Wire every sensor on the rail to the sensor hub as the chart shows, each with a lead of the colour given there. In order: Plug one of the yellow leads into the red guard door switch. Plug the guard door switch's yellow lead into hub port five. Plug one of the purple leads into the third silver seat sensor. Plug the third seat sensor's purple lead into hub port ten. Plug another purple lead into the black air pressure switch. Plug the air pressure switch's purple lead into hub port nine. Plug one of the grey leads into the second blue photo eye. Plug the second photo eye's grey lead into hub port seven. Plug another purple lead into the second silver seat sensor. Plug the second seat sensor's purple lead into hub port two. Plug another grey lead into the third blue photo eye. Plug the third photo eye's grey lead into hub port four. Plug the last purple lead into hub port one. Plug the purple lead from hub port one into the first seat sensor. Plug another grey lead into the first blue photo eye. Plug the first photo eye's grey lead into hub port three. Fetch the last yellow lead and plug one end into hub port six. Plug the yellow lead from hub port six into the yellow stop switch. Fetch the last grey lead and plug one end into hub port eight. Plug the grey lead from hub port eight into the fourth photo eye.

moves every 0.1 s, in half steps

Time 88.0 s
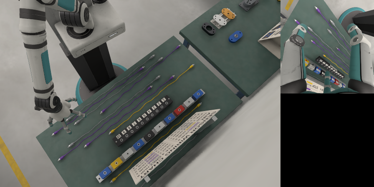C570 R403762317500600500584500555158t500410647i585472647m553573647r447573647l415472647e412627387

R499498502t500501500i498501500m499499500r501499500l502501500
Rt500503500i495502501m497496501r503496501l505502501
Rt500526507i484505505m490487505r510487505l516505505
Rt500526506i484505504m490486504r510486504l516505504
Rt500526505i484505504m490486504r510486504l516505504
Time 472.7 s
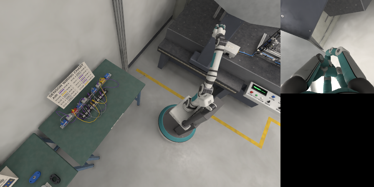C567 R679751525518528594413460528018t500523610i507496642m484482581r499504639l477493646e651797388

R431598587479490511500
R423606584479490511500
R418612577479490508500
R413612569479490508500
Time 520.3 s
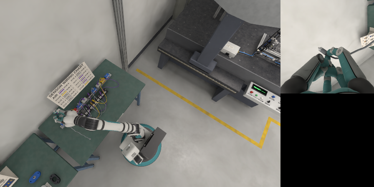C567 R370730311406521526472491405021t500523610i510498644m484482582r495508643l477493646e489798300

hold
hold
hold
hold
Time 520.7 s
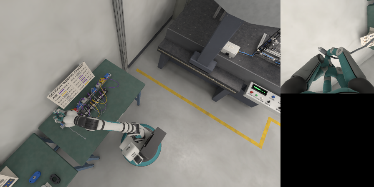C567 R370730311406521526472491405021t500523609i510498644m484482582r495508643l477493646e489798300

hold
hold
hold
hold
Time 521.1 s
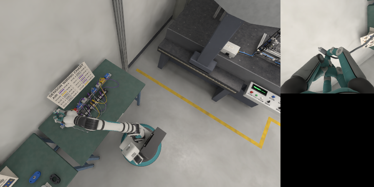C567 R370730311406521526472491405021t500523610i510498644m484482582r495508643l477493646e489798300

hold
hold
hold
hold
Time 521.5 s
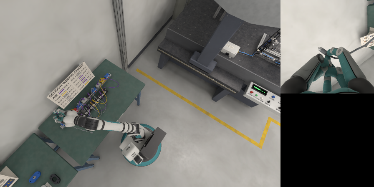C567 R370730311406521526472491405021t500523609i510498644m484482582r495508643l477493646e489798300

R487520493497500494500
R472546486494498489500
R462576490489500483500
R470596504485504479500
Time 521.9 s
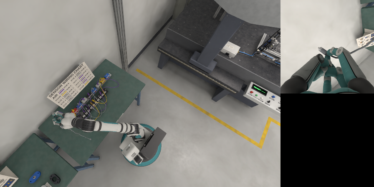C567 R364740308408530524471488405021t500523610i510498644m484482582r495508643l477493646e488799299

R498598533480510477500
R528588560475518480500
R548578577470524484500
R550572582468530487500
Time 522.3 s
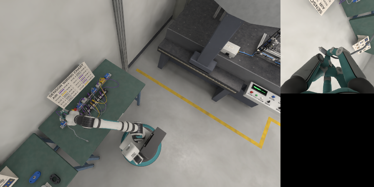C567 R368760319416547528458476412021t500523610i510498644m484482581r495507643l477493646e497798301

R549568587465534490500
R547568588462534493500
R549568587462536495500
R549570587463540497500
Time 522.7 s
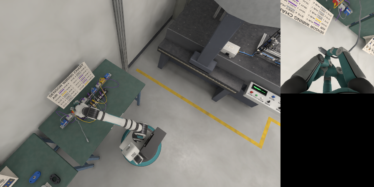C567 R377774336425558532439459432021t500523609i510498644m484482582r495507643l477493646e505797300

R545574585463540497500
R542578582462542498500
R540580581462544501500
R540578578463544503500
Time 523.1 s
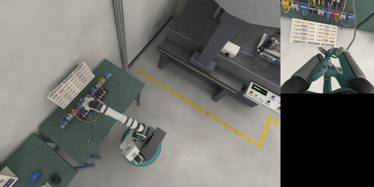C567 R388794356438570535422444473021t500523610i510498644m484482581r495507643l477493646e509798298

R539578577463544505500
R533582574463546505500
R528584574463546505500
R521588575463546508500
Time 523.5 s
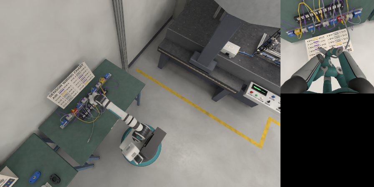C567 R395812373446577534423439517021t500523609i510498644m484482582r496507643l477493646e507798297

R516592576465544510500
R511594576466542511500
R507594575469540511500
R504596572472536511500
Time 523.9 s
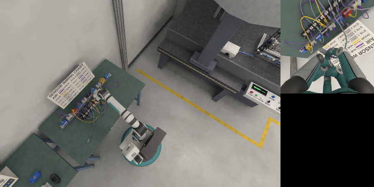C567 R397831387450581530437442552021t500523610i510498644m484482582r496507643l477493646e501797302

R497598568476534515500
R488600565480532520500
R481604558487530524500
R477606551494530525500
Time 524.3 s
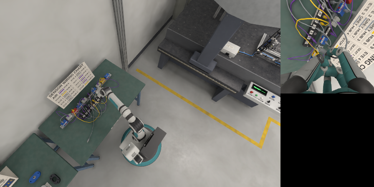C567 R395853402447580528461447575021t500523609i510498644m484482582r496508643l477493646e495798309

R480608539497524520500
R486612528498514513500
R493616513501504507500
R496614504
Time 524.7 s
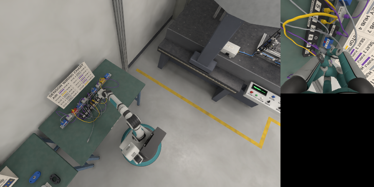C567 R390878410442574534479446582021t500523610i510498644m484482582r496508643l477493646e489800316

R483592511503498500500
R469564522501498499500
R466532525
R472508520500500500500
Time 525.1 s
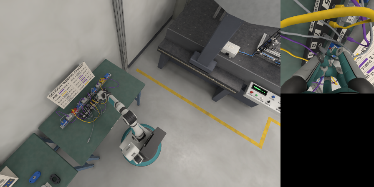C567 R385896414442574534478446581021t500523609i510498644m484482582r496507643l477493646e481804325

R484498510
R496498504
hold
hold
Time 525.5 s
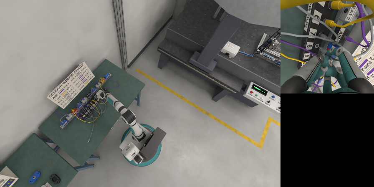C567 R382897416442574534478446581021t500523610i510498644m484482582r496507643l477493646e479805327

R501498501
hold
hold
hold
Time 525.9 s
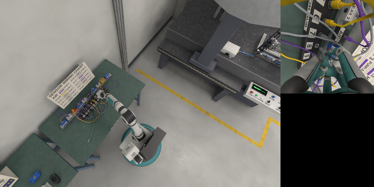C567 R382897416442574534478446581021t500523609i510498644m484482582r496507643l477493646e479805327

hold
R501498499
R500498497
hold
R501498499
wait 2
